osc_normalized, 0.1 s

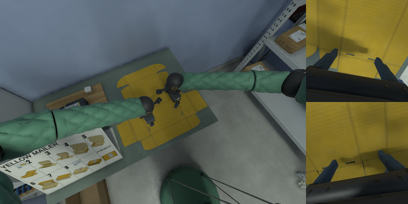R 690 -114 835, 0 1 -100, 100 0 0, 110. L 638 70 864, 6 -4 -100, -100 0 -6, 100. Base. Camera 393 127 1655, 37 -14 -92, -43 -90 -3

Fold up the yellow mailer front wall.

[0.020, -0.001, -0.027, 0.000, 0.000, 0.000, -0.99, -0.075, 0.001, 0.015, 0.000, -0.017, -0.001, -0.73, 0.000, 0.000, 0.000]
